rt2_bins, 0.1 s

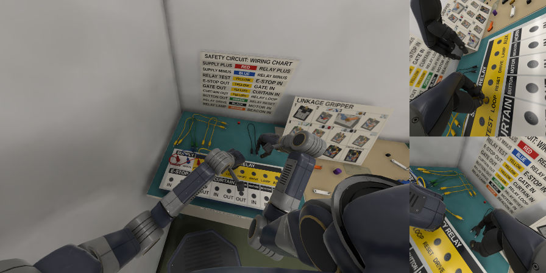R 409 -328 144, 0 9 -100, 100 1 0, 12, tips 15 27 124, 15 66 126, 6 43 74, -10 40 66, -22 39 59. L 393 -201 78, 18 5 -98, -38 92 -3, 0, tips 14 -42 124, 24 -50 125, 5 -47 123, -10 -41 60, -22 -40 54. Base. Head -11 52. Camera 103 -14 707, 61 -12 -78, -19 -98 0

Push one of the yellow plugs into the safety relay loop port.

0 128 128 128 128 128 128 225 128 128 128 128 128 128 128 128 128 128 128 128 128 128 128 129 128 129 129 129 128 240 128 135 129 128 124 128 128 123 128 128 129 129 128 128 129 128 128 128 128 128
